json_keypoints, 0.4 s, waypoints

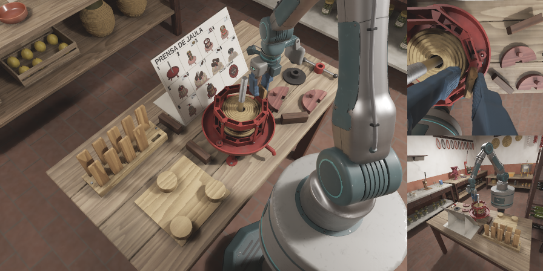R 396 -275 216, 0 0 -100, -36 -93 0, 26. Base. Camera 98 430 1029, 35 -43 -83, -79 -62 -1
{"arm": {"points": [396.0, -275.0, 336.0, 404.5, -254.0, 216.0, 387.8, -296.9, 216.1]}, "base": [0.0, 0.0, 0.000]}

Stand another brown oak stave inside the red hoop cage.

{"arm": {"points": [394.6, -274.7, 341.9, 403.1, -253.8, 221.9, 386.5, -296.7, 222.0]}}
